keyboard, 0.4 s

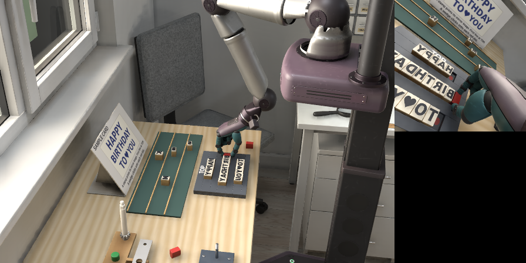R 103 960 1466, 0 100 0, -99 0 15, 10, tips 15 30 124, 15 65 125, 6 45 62, -10 43 56, -22 42 51. Base. Camera 986, 0 51 86, 100 0 0

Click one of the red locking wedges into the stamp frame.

> r1 x10 thumb -1 -4 2 index 0 4 1
